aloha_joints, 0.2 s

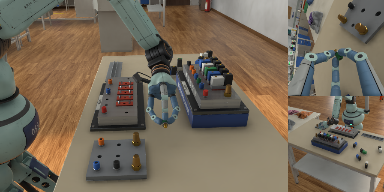R joints -4 43 96 -67 69 -35, 490 -175 904, -5 -86 -50, 2 50 -87, 12, tips 0 -12 145, 14 6 146, -14 7 147. Torso joints 255. Base. Camera 381 -812 1294, 7 89 -44, 100 -9 -2
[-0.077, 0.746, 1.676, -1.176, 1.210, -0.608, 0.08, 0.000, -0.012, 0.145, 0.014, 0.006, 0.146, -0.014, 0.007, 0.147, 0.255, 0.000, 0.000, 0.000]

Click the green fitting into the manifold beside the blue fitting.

[-0.092, 0.587, 1.805, -1.033, 1.082, -0.682, 0.00, 0.000, -0.012, 0.145, 0.009, 0.005, 0.144, -0.009, 0.006, 0.145, 0.255, 0.000, 0.000, 0.000]
